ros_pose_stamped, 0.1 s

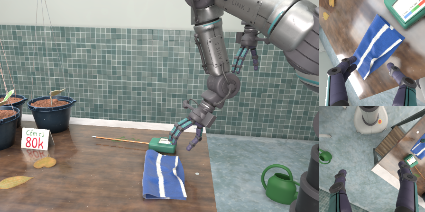R 272 -6 230, 0 0 -100, 0 100 0, 83, tips 0 -50 96, 8 49 97, -8 49 97. L 257 247 70, 20 52 -83, -5 -84 -54, 51, tips 0 32 96, 8 -31 97, -8 -31 97. Camera -162 659 343, 74 -60 -29, -62 -78 3
right_pose: {position: {x: 0.2720, y: -0.0063, z: 0.2300}, orientation: {x: 0.000, y: 1.000, z: 0.000, w: 0.001}}
right_gripper: {position: 0.0832}
right_thumb: {thumb_x: 0.0000, thumb_y: -0.0498, thumb_z: 0.0961}
right_index: {index_x: 0.0076, index_y: 0.0490, index_z: 0.0969}
right_middle: {middle_x: -0.0076, middle_y: 0.0490, middle_z: 0.0969}
left_pose: {position: {x: 0.2568, y: 0.2475, z: 0.0703}, orientation: {x: -0.954, y: 0.052, z: -0.092, w: 0.279}}
left_gripper: {position: 0.0512}
left_thumb: {thumb_x: 0.0000, thumb_y: 0.0316, thumb_z: 0.0965}
left_index: {index_x: 0.0076, index_y: -0.0309, index_z: 0.0974}
left_middle: {middle_x: -0.0076, middle_y: -0.0308, middle_z: 0.0974}

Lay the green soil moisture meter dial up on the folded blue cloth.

right_pose: {position: {x: 0.2721, y: -0.0063, z: 0.2301}, orientation: {x: 0.000, y: 1.000, z: 0.000, w: 0.001}}
left_pose: {position: {x: 0.2762, y: 0.2427, z: 0.0726}, orientation: {x: -0.972, y: -0.035, z: -0.074, w: 0.222}}
left_gripper: {position: 0.0592}
left_thumb: {thumb_x: 0.0000, thumb_y: 0.0356, thumb_z: 0.0964}
left_index: {index_x: 0.0076, index_y: -0.0351, index_z: 0.0973}
left_middle: {middle_x: -0.0076, middle_y: -0.0350, middle_z: 0.0973}
